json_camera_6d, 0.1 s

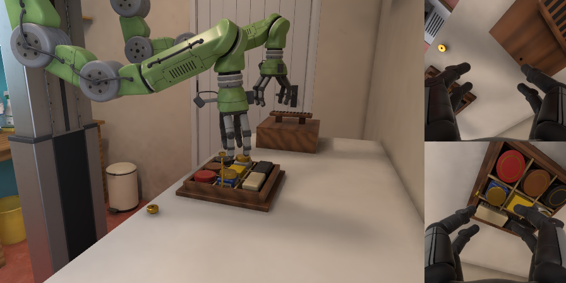R 58 14 736, 10 96 27, -12 -26 96, 58, tips 19 -37 147, 18 37 147, -18 37 146, -18 -36 146. L 218 -146 1080, 0 96 27, 93 -10 36, 79, tips 19 48 146, 18 -48 147, -18 -48 147, -18 48 146. Base. Camera 333, 0 -97 -26
{"right": {"position": [0.058, 0.014, 0.736], "rotation": [-0.988, 0.125, -0.091, -0.121, -0.258, 0.958], "gripper": 0.058, "thumb": [0.019, -0.037, 0.147], "index": [0.018, 0.037, 0.147], "middle": [-0.018, 0.037, 0.146], "ring": [-0.018, -0.036, 0.146]}, "left": {"position": [0.218, -0.146, 1.080], "rotation": [-0.377, -0.249, 0.892, 0.926, -0.103, 0.363], "gripper": 0.079, "thumb": [0.019, 0.048, 0.146], "index": [0.018, -0.048, 0.147], "middle": [-0.018, -0.048, 0.147], "ring": [-0.018, 0.048, 0.146]}, "base": [0.000, 0.000, 0.000]}

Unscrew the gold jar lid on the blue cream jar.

{"right": {"position": [0.060, 0.038, 0.743], "rotation": [-0.987, 0.132, -0.090, -0.122, -0.257, 0.959], "gripper": 0.058, "thumb": [0.019, -0.037, 0.147], "index": [0.018, 0.037, 0.147], "middle": [-0.018, 0.037, 0.146], "ring": [-0.018, -0.037, 0.146]}, "left": {"position": [0.203, -0.135, 1.064], "rotation": [-0.229, -0.254, 0.940, 0.973, -0.057, 0.222], "gripper": 0.080, "thumb": [0.019, 0.048, 0.147], "index": [0.018, -0.047, 0.147], "middle": [-0.018, -0.047, 0.147], "ring": [-0.018, 0.048, 0.146]}, "base": [0.000, 0.000, 0.000]}
